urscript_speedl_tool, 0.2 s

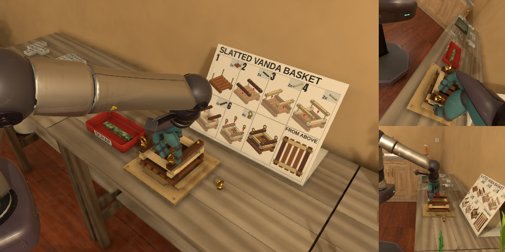R -53 557 593, 14 98 -11, -68 17 72, 37, tips 16 21 124, 23 73 125, 6 73 125, -10 41 65, -22 40 59. Base. Camera 672, 0 61 79, 100 1 0

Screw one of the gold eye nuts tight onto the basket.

speedl(in_tool([-0.003, 0.004, -0.004, 0.80, -0.03, 0.02]), a=5)
rq_move(157)
set_thumb([0.000, 0.000, 0.000])
set_index([0.000, 0.000, 0.000])
set_middle([0.000, 0.000, 0.000])
set_ring([0.000, -0.004, 0.007])
set_little([0.000, 0.000, 0.000])
set_base([0.000, 0.000, 0.00])
